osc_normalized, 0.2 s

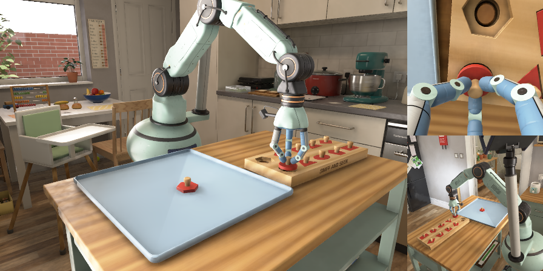R 557 30 946, 0 0 -100, 39 92 0, 13, tips 0 -14 146, 12 7 146, -14 8 146. Base. Camera 1022 -637 1224, -76 59 -26, 61 79 0

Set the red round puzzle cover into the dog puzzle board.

[0.005, -0.004, -0.007, 0.000, 0.000, 0.000, 1.00, 0.000, 0.000, 0.000, 0.000, 0.000, 0.000, 0.000, 0.000, 0.000, 0.000, 0.000, 0.000]
